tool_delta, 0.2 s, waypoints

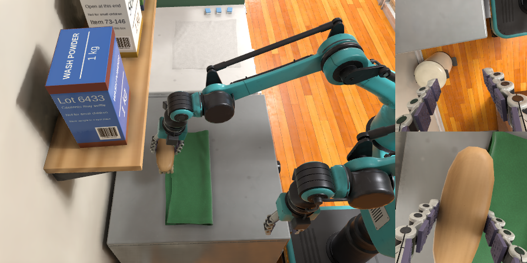R -133 942 615, -26 96 10, 96 26 6, 60. L 196 865 315, -7 100 0, 100 7 5, 62. Camera 1048, -2 81 59, 100 3 0

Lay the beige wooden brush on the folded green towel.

R463572505495502504475 L500500500499500500500
